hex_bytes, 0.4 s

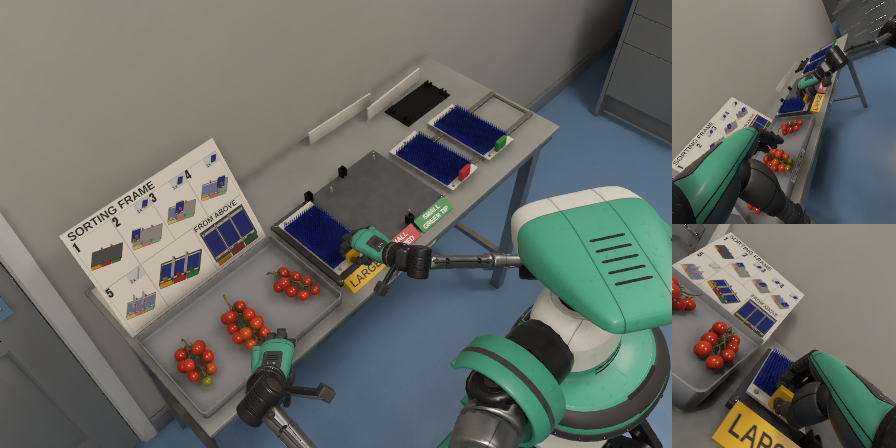R -26 1275 929, -38 87 31, -67 -49 55, 9, tips 15 37 123, 21 61 125, 4 60 125, -13 60 121, -28 59 109. L -148 1124 551, 1 98 17, -2 17 -98, 96, tips 15 12 123, 21 -106 124, 4 -106 125, -13 -107 122, -28 -104 102. Base. Camera 2189, -4 78 63, 100 5 0

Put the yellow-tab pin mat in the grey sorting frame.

8097C087E80F806804FFF8037CF81880083281680881180380780E80A800800800800800800800800800000800800800800800800800800800800800800800800800800800800
